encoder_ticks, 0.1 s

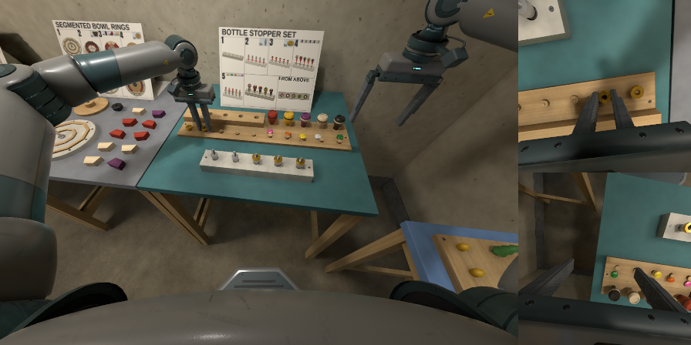R joints 111 57 -97 105 -77 97 -125, 567 -356 149, 0 1 -100, 13 99 1, 128. L joints 93 34 -93 85 -88 89 -137, 685 214 24, 0 0 -100, 13 99 0, 26. Torso joints 581. Base. Camera 130 -1 471, 59 0 -80, 0 -100 0
3308,2699,947,3241,1177,3151,627,128,3107,2438,992,3016,1051,3062,489,26,581,0,0,2048

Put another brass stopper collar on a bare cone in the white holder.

3308,2700,947,3242,1177,3151,627,128,3123,2439,999,3032,1062,3077,505,0,581,0,0,2048
